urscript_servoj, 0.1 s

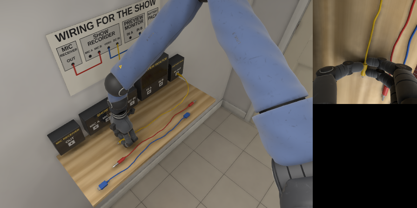R joints -44 133 13 116 -41 11 -10, 643 -471 9, 1 3 -100, -90 44 0, 4, tips 0 -15 158, 15 12 159, -15 12 160. Torso joints 709. Base. Camera 351 42 850, 17 -67 -72, -97 -25 0
servoj([-0.7720, 2.3251, 0.2244, 2.0257, -0.7116, 0.1956, -0.1753])
rq_move(248)
set_thumb([0.000, -0.015, 0.158])
set_index([0.015, 0.012, 0.159])
set_middle([-0.015, 0.012, 0.160])
set_torso([0.709])
set_base([0.000, 0.000, 0.0000])

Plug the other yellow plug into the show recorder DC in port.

servoj([-0.7608, 2.3262, 0.2239, 2.0267, -0.7177, 0.2042, -0.1750])
rq_move(255)
set_thumb([0.000, -0.006, 0.153])
set_index([0.015, 0.005, 0.156])
set_middle([-0.015, 0.004, 0.156])
set_base([0.000, 0.000, 0.0001])
